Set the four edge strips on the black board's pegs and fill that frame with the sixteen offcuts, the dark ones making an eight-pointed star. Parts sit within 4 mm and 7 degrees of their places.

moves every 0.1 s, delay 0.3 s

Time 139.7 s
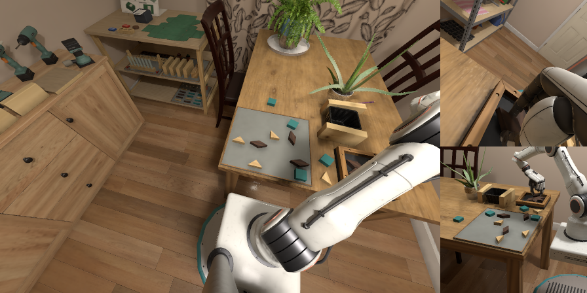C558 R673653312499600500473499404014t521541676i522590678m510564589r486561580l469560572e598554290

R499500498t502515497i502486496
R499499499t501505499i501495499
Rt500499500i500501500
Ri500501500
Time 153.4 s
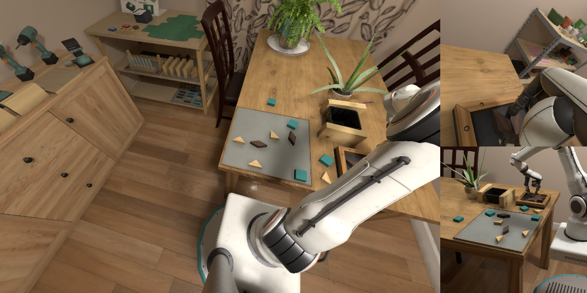C558 R671648320500600498548498412022t522537677i522597679m510564589r485561580l469560573e581541285

R447500515502504502500m500502505r501498505l501498504
R448500515501504502500m500500503l501498504
R448500515500505501500m500500503r500499504l501500502
R447500516500505501500r500501502l500500502
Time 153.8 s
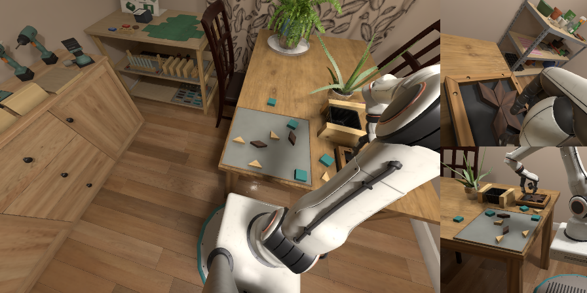C558 R653644325502600498543498410022t522536677i522598678m509561600r486558587l469557579e571536283

R446500516501505502500r500501502l500500501
R446501515500505502500
R447501514500505502500
R448500515500504502500
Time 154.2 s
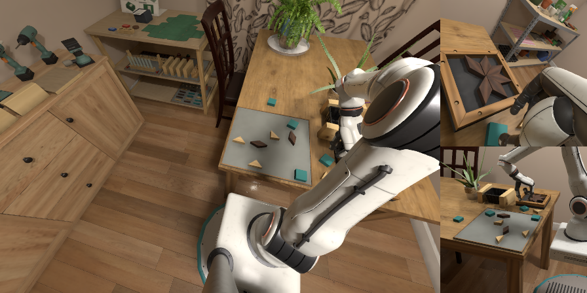C558 R628644333502600500536499407023t522536677i522599678m509561605r486556592l470555584e564534283

R448499516500504502500
R447499516501505501500
R447500516501505501500
R447500516500504502500
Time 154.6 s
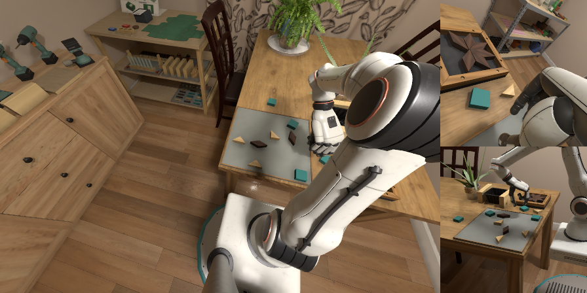C558 R605645340501600500530499404023t522536677i522599678m509561605r486557594l469555584e558533284

R446501516500504502500
R446501515501505502500
R447501515501505502500
R449502515500504502500
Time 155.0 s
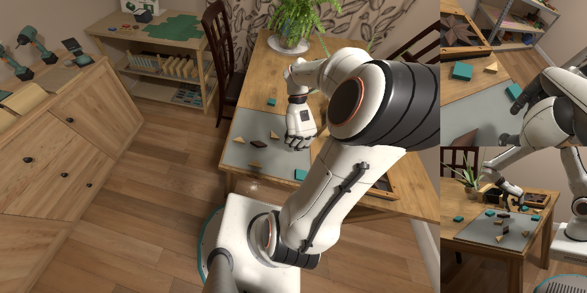C558 R582644347501600500523499403023t522536677i522599678m509561605r486557594l469555584e552534288

R452503514500504501500
R463506510501504501500
R474509506
R487507503501501502500
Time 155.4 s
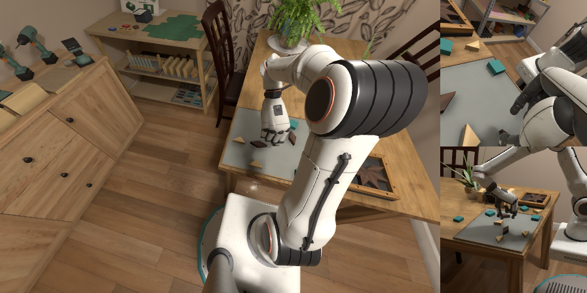C558 R559645354501600499517499401023t522536677i522599678m509561605r486557594l469555584e547537293

hold
hold
hold
hold
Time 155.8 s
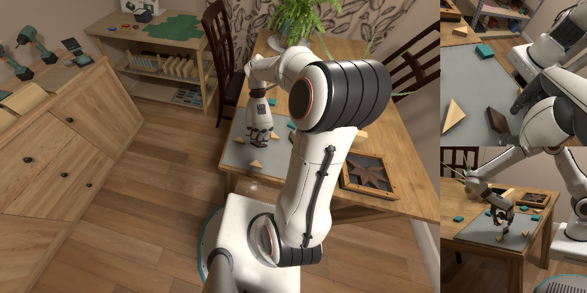C558 R547648357501600499513499401023t521536677i522599678m509561605r486557594l469555584e543539297

hold
R501499499
R502499498
hold
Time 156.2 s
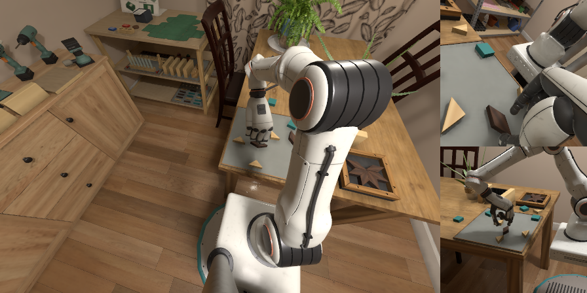C558 R547648358500600500513500401023t522536677i522599678m509561605r486557594l469555584e543539297

R501500499
hold
hold
R505503495
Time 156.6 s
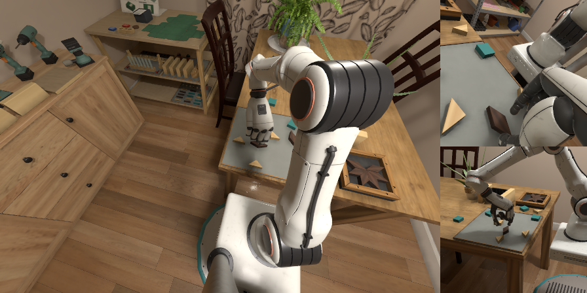C558 R547648357500600500513500401023t522536677i522599678m509561605r486557594l469555584e543539297

R509507492
R509511492
R507513494
R505514496
R502512498
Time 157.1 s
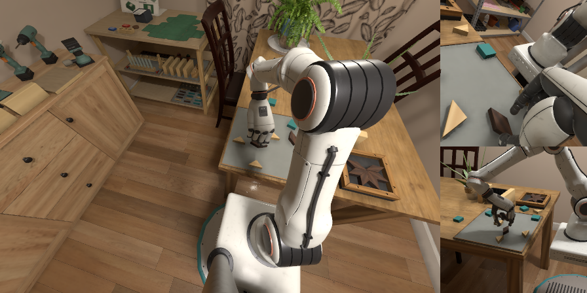C558 R549650356500600500513500401023t522536677i522599678m509561605r486557594l469555584e544539297

R500510499
R500508499
R501504499
hold
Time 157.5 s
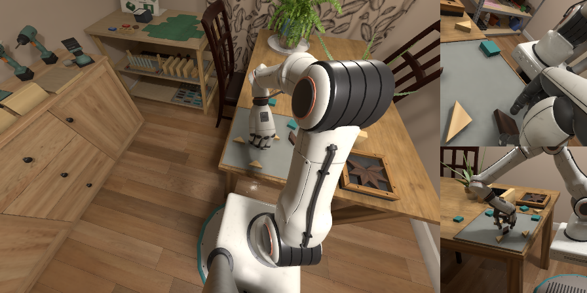C558 R551655355500600500513500401023t522536677i522599678m509561605r486557594l469555584e545539298

hold
R500499500t500502500i500499500
Rt500505500i500497500
hold
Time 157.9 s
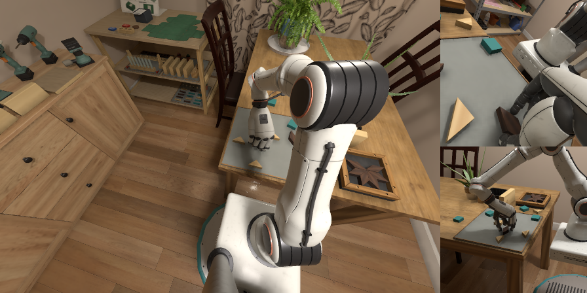C558 R551659354500600500513500401023t522536677i522599678m509561605r486557594l469555584e545540299

Rt500504500i500496500
Rt499504500i499496500
Ri499496500
Rt500499500i499500500
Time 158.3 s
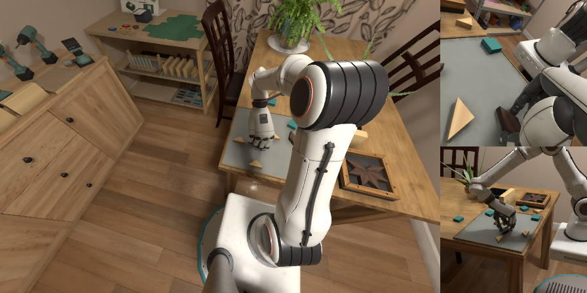C558 R551659355500600500513500401017t522540677i522596678m509561605r486557594l469555584e545540299

Rt501506498i501494498m500500499r499500499l501500499
Rt502513496i502487496m500500496r500500496l501501496
Rt502518495i503483495m500500495r500500496
Rm500500495r500500496l501501496
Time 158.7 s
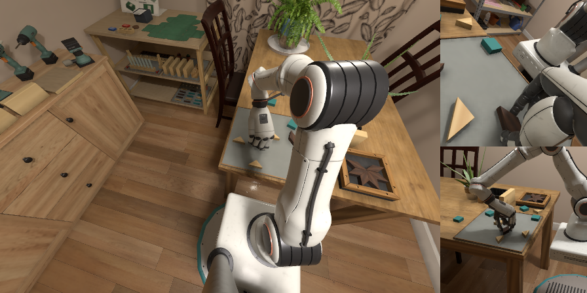C558 R551658355500600500513500401015t521542677i521595678m509561605r486557594l470555584e545540299

R501494498i502484496m500500495r500500496l501501497
R501487498m500500496r500500496l501501497
R500477499m500500496r500501496l500501497
R500473500m500500496r500501496l500501497
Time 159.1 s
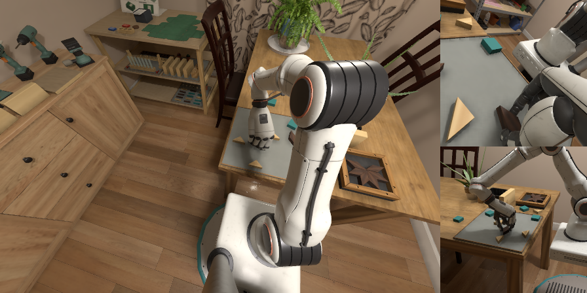C558 R551659355500600500513500401012t522544676i522593677m509562600r486557589l470556580e545540299

R500481500m500500496r499501496l500501497
Rm500501496r499501497l500501497
hold
Rm500502498r500502498l500501498
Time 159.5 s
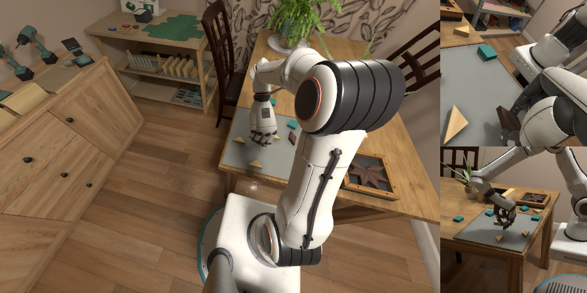C558 R551649355500600501513501401012t522544676i522593677m509562593r486558583l470558575e545538295

R502498498
R510494496500497500500
R520490494500494500500m500500499r499502499
R532491491500491500500
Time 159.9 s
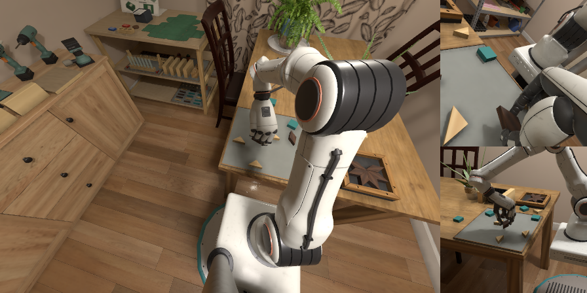C558 R551649355500600500513500401013t522544676i522593677m509564590r486559580l469559572e545538295

R543495488500488500500
R549498487500486500500
R550498488500485499500
R551498488500485498500
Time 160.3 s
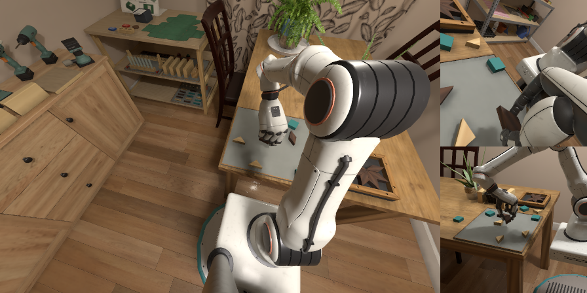C558 R561645352499600500523500403013t522544676i522593677m509564589r485561579l469560572e546536291

R551499487499486498500
R552500487499486499500
R551500488500486499500
R552500487500485498500
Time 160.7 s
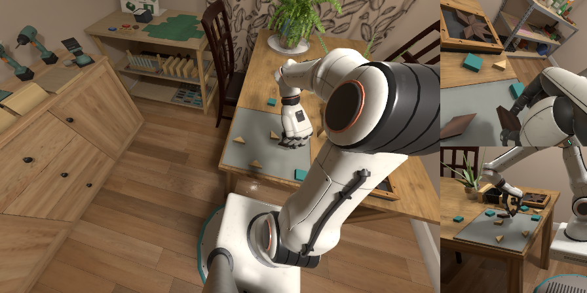C558 R583645347499600500544501410013t522544676i522593677m509564589r485561579l469560572e550533284

R553498487500485498500
R552498487500485498500
R551498488500486498500
R551498488500486498500
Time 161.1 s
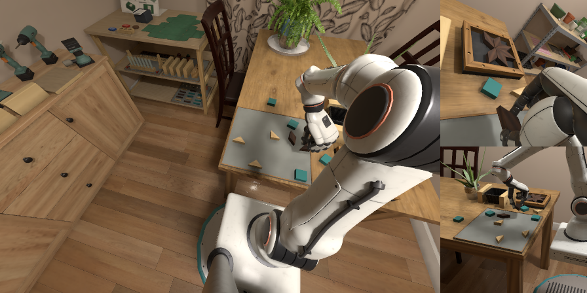C558 R605645341498600500563501422013t522544676i522593677m509564589r485561579l469560572e554531279

R551499489501486498500
R551499488501485498500
R552499487501485498500
R552498487501486498500
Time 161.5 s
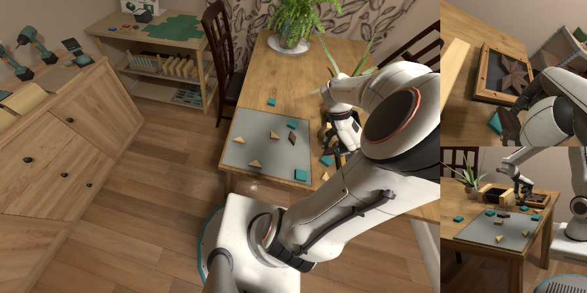C558 R628645337498600499578501438013t522544676i522593677m509564589r485561579l469560572e557530274

R552499487500486498500
R549500488500486498500
R545501489501487499500
R533505492501490498500
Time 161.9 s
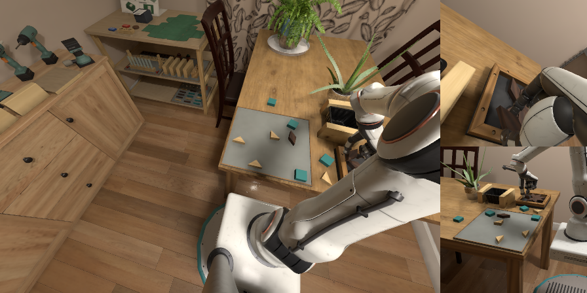C558 R650645331498600500590502456013t522544676i522593677m509564589r485561579l469560572e561530272

R521508495501494498500
R509507497
R503502499
R500499500500500498500
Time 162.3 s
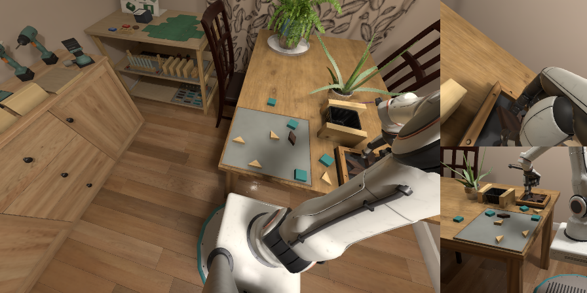C558 R666646328497600499596503472013t522544676i522593677m509564589r485561579l469560572e567531272

hold
hold
hold
hold
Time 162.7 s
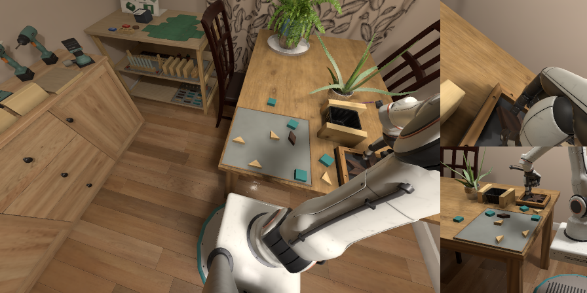C558 R668648327499600500597501474013t522544676i522593677m509564589r485561579l469560572e568532272

R499500500
hold
R499499500
hold
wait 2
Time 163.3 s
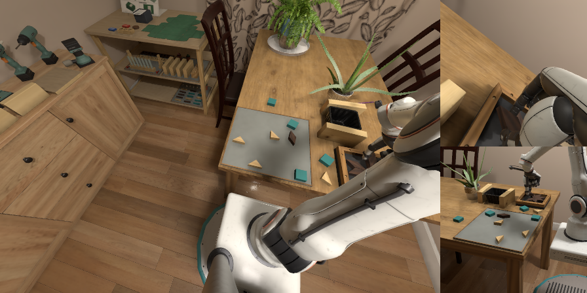C558 R668648327499600500597501474013t522544676i522593677m509564589r485561579l469560572e568532272

R499503500
R498507501500501500500
R498511501
R500511501
R501510500
R502508499
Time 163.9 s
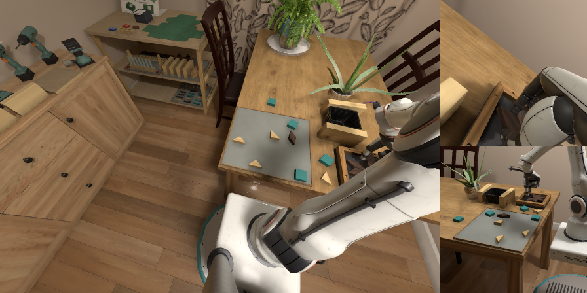C558 R668650328499600499596501473013t522544676i522593677m509564589r485561579l469560572e569532273

R503507498
R503506498
R502505498
R502506498t502513497i502489497
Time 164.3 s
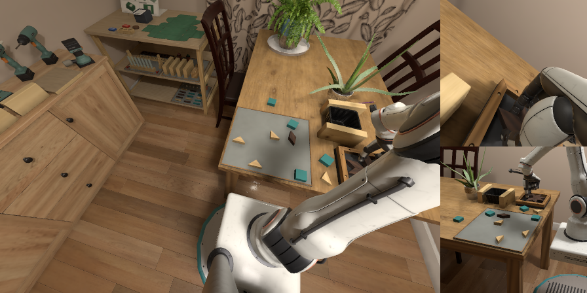C558 R669654328499600499596501473013t522544676i522593677m509564589r485561579l469560572e571533275

Rt501505499i501496499
Rt501500500i500501500
Rt501499500i500501500
Rt500499500i499502500
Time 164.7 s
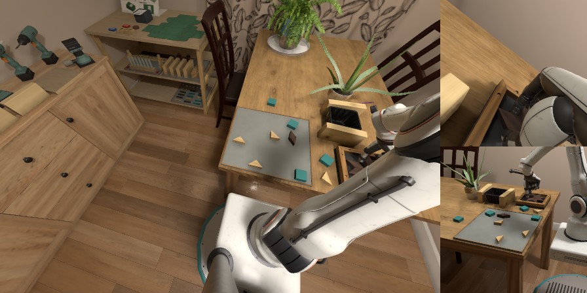C558 R670655327499600500596501473014t521543676i522592677m509564589r485561579l469560572e572534275

Rt500499500i500502500
Rt500499500
hold
Rt500498500i500499500m500500502r500499501l500499501
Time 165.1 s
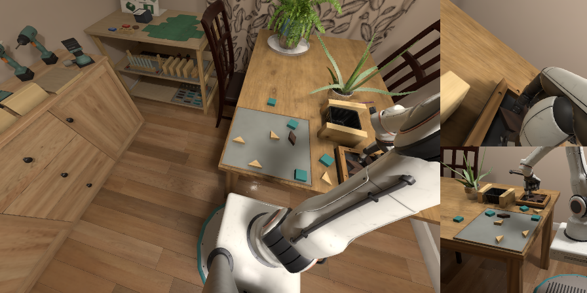C558 R670656327499600499596501473017t521541676i522595677m509564589r485561579l469560572e572534275

Rt500497500m500499508r500498506l501498505
Rt500497500i499500500m500499508r500498505l500498504
R500498500499500500500t500497500i499502500r500498509l501498507
R500496501493499501500m500500503l501498506
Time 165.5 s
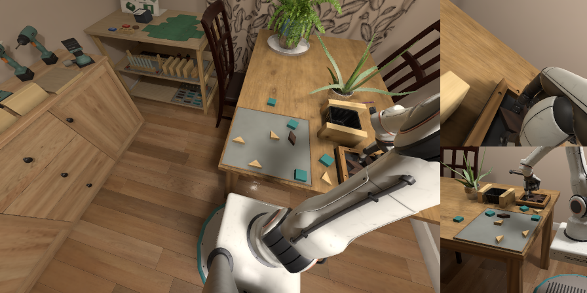C558 R670656327499600499596501473018t521540676i522595677m509564589r485561580l469559572e572534275

R500495503487498501500m500500503r500499507l501499505
R500495504484497502500m499500503r500500503
R501494504485497502500m499500503r500500502l501500502
R500496502490498501500m500500503r500500501l501500502
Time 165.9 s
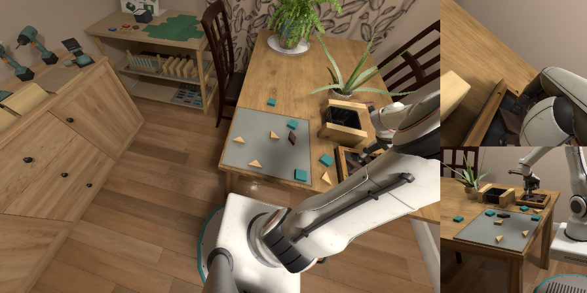C558 R670655327498600493597500474022t521536676i521597677m509562598r486558590l469556581e573534276

Rm500500503
Rm500500503
Rt500502500m500500504
Rt500504500i500497500
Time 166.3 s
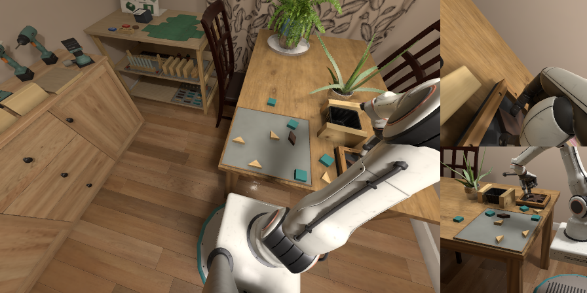C558 R670653327497597475597497477022t521536676i521598677m509562601r486557593l470556584e576538282

hold
Rt500503500i500497500
Rt500503500i500497500
Rt500503500i500497500
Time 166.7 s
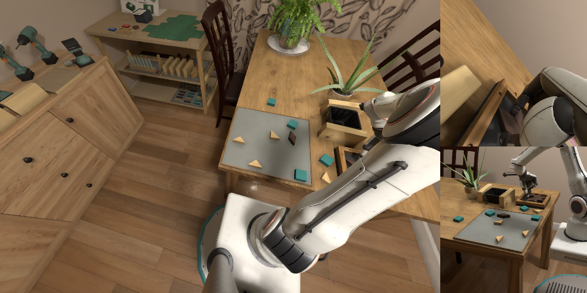C558 R670653327497597475597497478019t521539676i521596678m509561605r486557593l470556584e576538283

Rt500503500i500497500
Rt500503500i500497500
Rt500499500i500496500
Rt500501500i500498500
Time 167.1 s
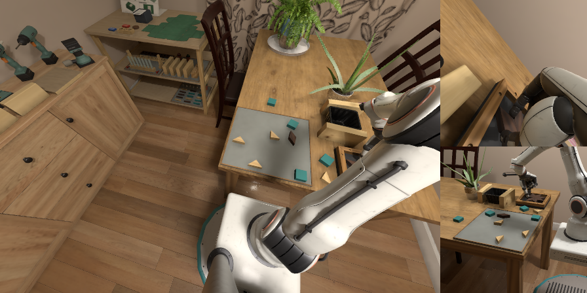C558 R670653327497597475597497478013t521543676i522593678m509562605r486557593l470556584e576538283

R500499500t501505499i501495499m500500497r500500498l500500498
R500495499t501506499m500499495r500500496l500500496
R500491499501500500500t501507499i500495499r500500496
R499490498506500499500m500500495r500500496l501501496
R499492497511501497500t500504499i500497499m500500495r500501496l501501497
R499493496514502496500t500504499i501496499m500500496r500501496l501501497
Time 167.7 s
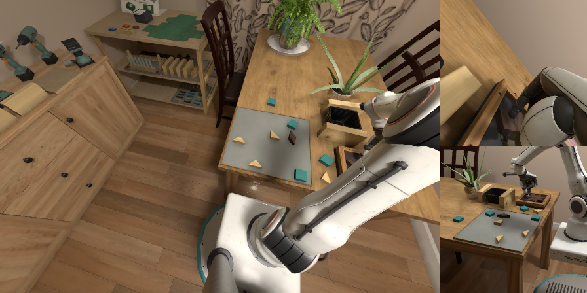C558 R670653327497597475597497478011t521544676i522590678m509562604r486557592l470556583e576538282

R500493496515502496500t499500501i500500501m499500508r500500507l500499506
R499493497514502496500i499502502
R499493497513502496500t499500501i499500501
R499495498508501497500t500503501i500497501r500500501
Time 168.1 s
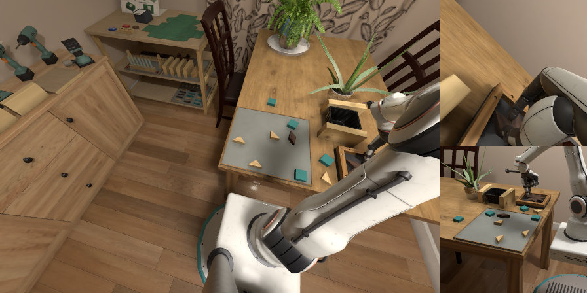C558 R670650327499599486597497476001t522551675i523585676m509561597r486558587l470557578e571534276

R499498498503500499500t500504500i500496500
Rt500504500i501495500
Rt500505500i501494500
Ri501495500
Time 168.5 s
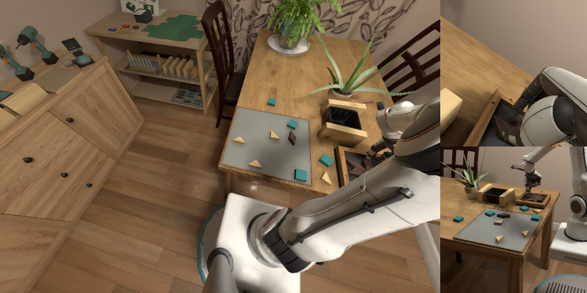C558 R671647327506600506596496473000t521551676i522584678m509561606r486557594l470556584e566531270

R498498501t500495500i499503500
R491495504500501500500t500488500i498511500
R481493508499501501500t500484500i498515500
R469494513497502502500t500484500i499515500
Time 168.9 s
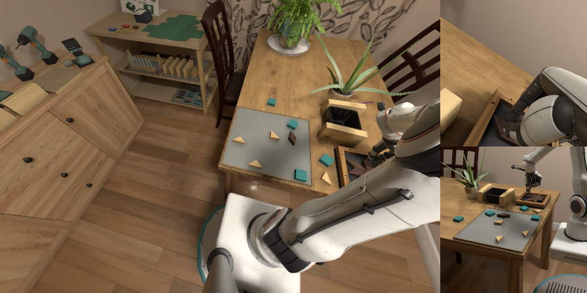C558 R670647327505600507596497473000t522556677i523578679m508561606r486557594l470556584e566531270

R459497518496502503500
R455498520496502504500
R453498520496502504500
R451499521498502503500
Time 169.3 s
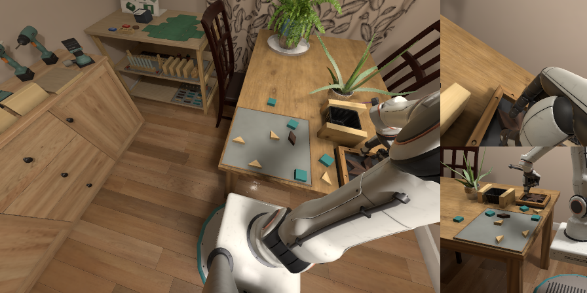C558 R663645331504600505596497471015t521540677i522592678m509562606r486557594l470556584e563530269

R450501522499502502500
R450502522500502502500
R451503522500502502500
R452503522500502502500
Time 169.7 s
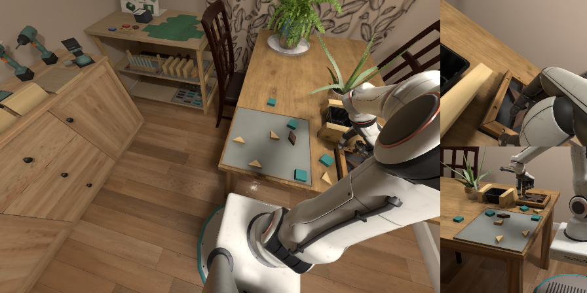C558 R645644338502600500595498469022t521535677i522597678m509562606r486557594l470556584e558529270

R451502521500502502500
R450501521500502502500
R450500521500502502500
R453501520500502502500
